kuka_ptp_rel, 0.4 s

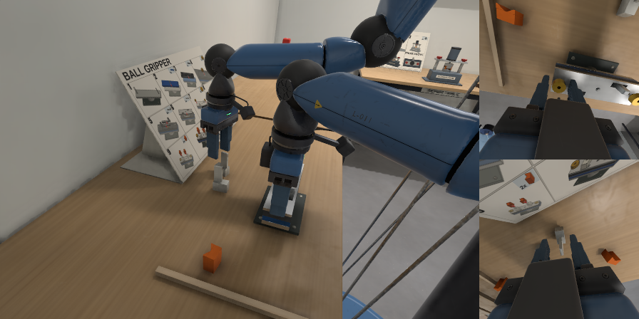R joints -13 15 70 0 -85 27, 511 -119 73, 0 0 -100, -25 -97 0, 42. L joints -34 -11 103 0 -92 36, 319 52 93, 0 -1 -100, 2 -100 1, 39. Torso joints 838. Base. Camera 292 459 426, 23 -82 -52, -95 -30 6

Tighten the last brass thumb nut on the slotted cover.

L: PTP_REL {A1 -0.10, A2 0.06, A3 -0.02, A4 -0.04, A5 -0.04, A6 0.33}
L: GRIP(36.3)
